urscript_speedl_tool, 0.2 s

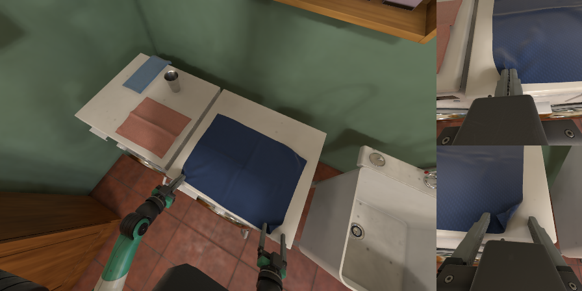R 217 654 -109, 38 62 68, 87 1 -49, 65. L -160 651 101, 38 62 69, 87 0 -49, 2. Base. Camera 669, 0 93 36, 100 0 0

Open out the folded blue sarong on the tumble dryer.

speedl(in_tool([0.001, 0.103, -0.006, -0.10, 0.12, 0.07]), a=5) # right
rq_move(48) # right
speedl(in_tool([0.000, 0.000, 0.000, 0.00, 0.00, 0.00]), a=5) # left
rq_move(254) # left
set_base([0.000, 0.000, 0.00])
